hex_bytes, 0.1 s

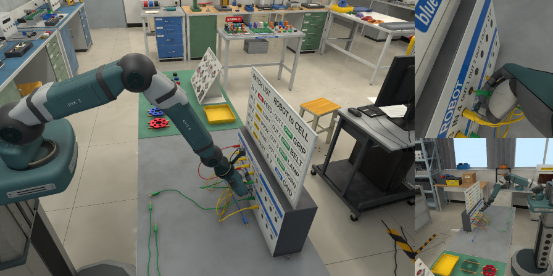R 171 733 728, 56 51 65, 22 67 -71, 2, tips 18 34 106, 19 57 108, 6 45 63. Base. Camera 889, 1 58 81, 100 -1 0

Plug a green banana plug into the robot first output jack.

80A7FA7F87E27C982CFFF800800800800800800800800800800800800
